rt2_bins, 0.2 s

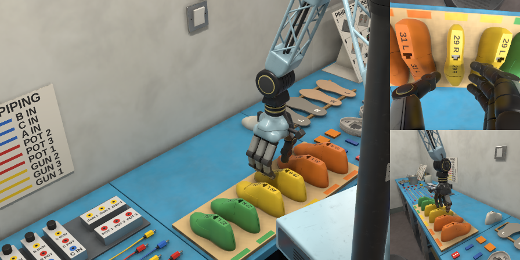R 584 -29 95, -1 3 -100, -24 97 3, 64, tips 0 -45 176, 30 42 178, 0 42 178, -30 42 178. Camera -557 700 1067, 78 -33 -53, -44 -89 -9

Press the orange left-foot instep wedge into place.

0 129 124 145 128 128 128 147 128 128 128 128 128 128 128 128 128 128 128 128
